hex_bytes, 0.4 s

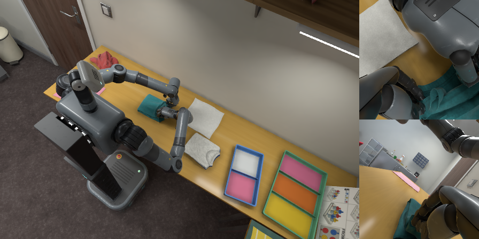R 1 1247 741, -46 86 21, -78 -50 37, 0, tips 15 51 118, 24 53 123, 6 59 125, -13 52 121. L 51 1248 856, -52 82 24, -74 -57 35, 0, tips 18 -46 120, 25 -59 125, 6 -57 125, -13 -51 121. Base. Camera 2115, 10 86 50, 99 -11 0

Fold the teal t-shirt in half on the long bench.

7FD7B27DA8AA7FE802FFF7CE6728C381A8F98618008A483F7FD84C7FA8097B67C08AB805800FFF7C199A8CE81370B8668007528417F5796800800800800
